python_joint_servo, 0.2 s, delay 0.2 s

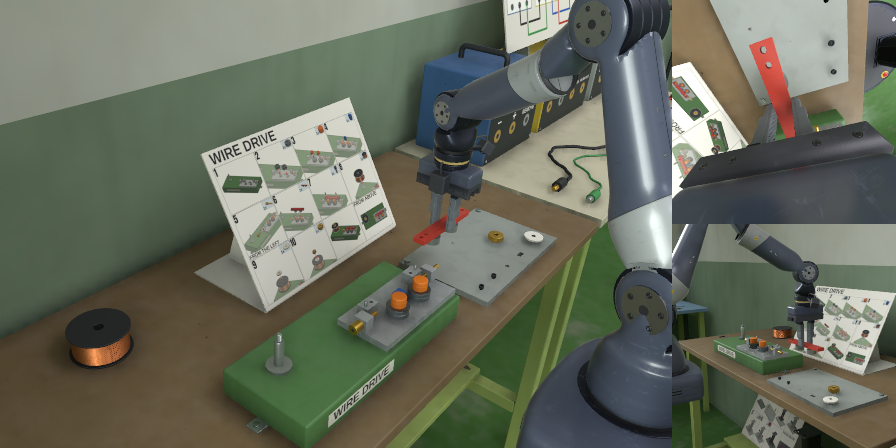R joints 18 35 88 0 57 71, 490 -141 120, 0 0 -100, -100 -2 0, 24. Torso joints 530. Base. Camera -40 824 719, 55 -67 -49, -76 -65 4
arm.servo_j([0.317, 0.612, 1.528, -0.004, 1.000, 1.240])
arm.gripper.move(0.024)
torso.move(0.530)
base.move(0.000, 0.000, 0.000)

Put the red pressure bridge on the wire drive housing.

arm.servo_j([0.120, 0.505, 1.621, 0.000, 1.017, 1.433])
arm.gripper.move(0.000)
